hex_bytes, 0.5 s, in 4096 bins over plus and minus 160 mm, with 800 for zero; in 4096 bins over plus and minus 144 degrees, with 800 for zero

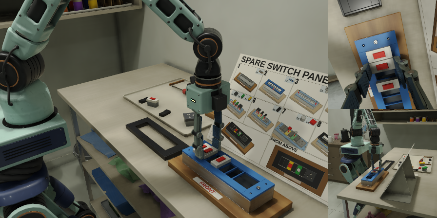R 95 455 692, 1 100 0, 83 -1 56, 49. Base. Camera 545, -2 44 90, 100 6 0

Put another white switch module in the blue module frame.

7F77F780D8037FF801B5F800800800
